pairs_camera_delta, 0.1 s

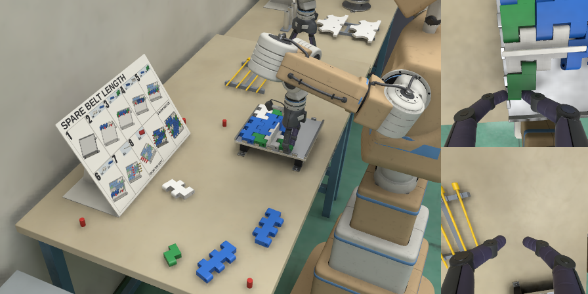R 292 -330 1777, 0 79 61, 79 37 -49, 24, tips 0 -21 146, 0 20 146. L 207 0 1469, 0 79 61, 44 -55 71, 18, tips 0 18 144, 0 -17 145. Base. Camera 1830, 0 -79 -61

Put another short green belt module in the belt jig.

R: grip=+1 thumb thumb_x=+0 thumb_y=+0 thumb_z=+0 index index_x=+0 index_y=+0 index_z=+0 | L: position x=+0 y=-6 z=-4 rotation rx=+0.0 ry=+0.0 rz=-0.1 grip=-1 thumb thumb_x=+0 thumb_y=-1 thumb_z=+0 index index_x=+0 index_y=+0 index_z=+0 | base forward=+0 left=+0 turn_left=+0.0
